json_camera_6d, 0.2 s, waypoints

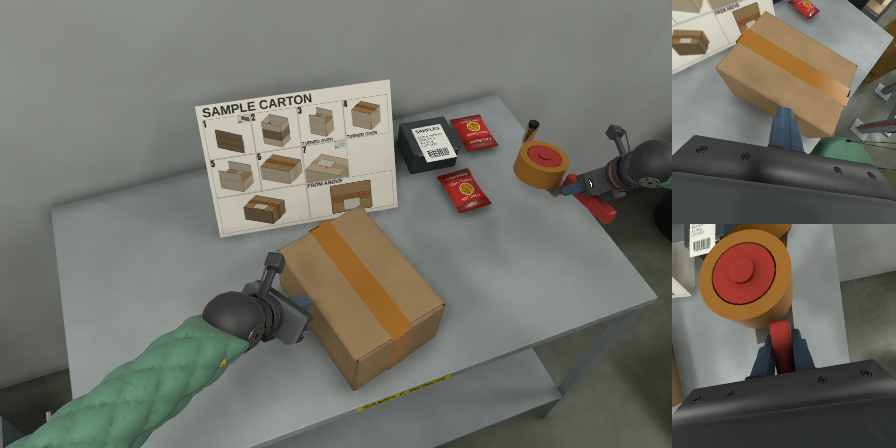R 511 -76 1289, -35 17 92, 89 -26 39, 22. L -57 137 1020, 41 -1 91, 80 49 -36, 0. Base. Camera 1110, 2 -60 -80
{"right": {"position": [0.511, -0.076, 1.289], "rotation": [-0.301, -0.952, 0.055, 0.886, -0.258, 0.386], "gripper": 0.022}, "left": {"position": [-0.057, 0.137, 1.020], "rotation": [0.443, -0.873, -0.207, 0.795, 0.488, -0.359], "gripper": 0.000}, "base": [0.000, 0.000, 0.000]}

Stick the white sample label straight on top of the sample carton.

{"right": {"position": [0.514, -0.065, 1.368], "rotation": [-0.375, -0.925, -0.059, 0.865, -0.372, 0.335], "gripper": 0.000}, "left": {"position": [-0.057, 0.137, 1.020], "rotation": [0.437, -0.876, -0.202, 0.801, 0.482, -0.354], "gripper": 0.000}, "base": [0.000, 0.000, 0.000]}
